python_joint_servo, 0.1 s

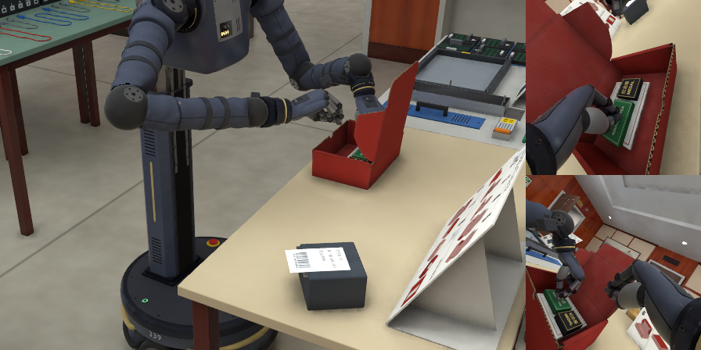R joints 44 63 -77 125 124 19 -65, 481 -82 968, 54 54 -64, 45 46 77, 0, tips 15 48 122, 24 50 125, 5 46 123, -10 43 56, -22 42 51. L joints 20 18 -28 108 34 -73 -8, 510 63 844, 7 -7 -99, -72 69 -10, 0, tips 15 -47 122, 24 -47 124, 6 -47 124, -10 -43 56, -22 -42 51. Torso joints 700. Base. Camera 1098 -1535 1624, -44 77 -46, 87 50 1
right.servo_j([0.773, 1.092, -1.345, 2.181, 2.165, 0.337, -1.137])
right.gripper.move(0.000)
right.move_thumb(0.015, 0.048, 0.122)
right.move_index(0.024, 0.050, 0.125)
right.move_middle(0.005, 0.046, 0.123)
right.move_ring(-0.010, 0.043, 0.056)
right.move_little(-0.022, 0.042, 0.051)
left.servo_j([0.346, 0.313, -0.488, 1.885, 0.589, -1.279, -0.144])
left.gripper.move(0.000)
left.move_thumb(0.015, -0.047, 0.122)
left.move_index(0.024, -0.047, 0.124)
left.move_middle(0.006, -0.047, 0.124)
left.move_ring(-0.010, -0.043, 0.056)
left.move_little(-0.022, -0.042, 0.051)
torso.move(0.700)
base.move(0.000, 0.000, 0.000)

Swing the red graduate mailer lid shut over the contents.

right.servo_j([0.863, 1.081, -1.426, 2.249, 2.347, 0.476, -1.292])
right.move_thumb(0.016, 0.050, 0.118)
right.move_index(0.023, 0.052, 0.124)
right.move_middle(0.006, 0.053, 0.123)
right.move_ring(-0.010, 0.042, 0.059)
right.move_little(-0.022, 0.041, 0.053)
left.servo_j([0.354, 0.316, -0.494, 1.886, 0.589, -1.311, -0.139])
left.move_thumb(0.017, -0.049, 0.118)
left.move_index(0.023, -0.050, 0.123)
left.move_middle(0.006, -0.052, 0.122)
left.move_ring(-0.010, -0.042, 0.059)
left.move_little(-0.021, -0.041, 0.052)
torso.move(0.699)
